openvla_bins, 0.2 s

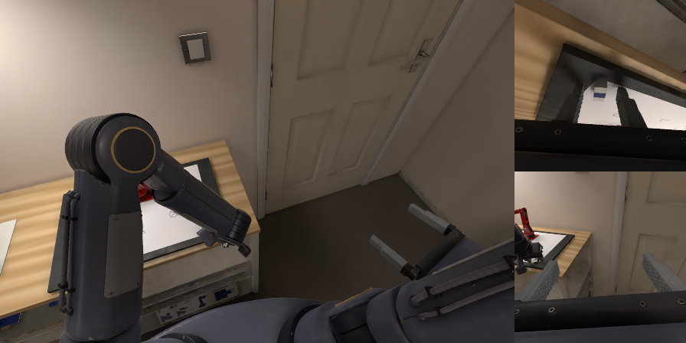R 286 111 510, -54 -51 67, 82 -49 29, 110. L -145 172 771, -40 20 89, -71 54 -45, 42. Base. Camera 738, 0 -63 -77

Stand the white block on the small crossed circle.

128 128 128 128 128 128 255 128 128 128 128 128 128 24 128 128 128
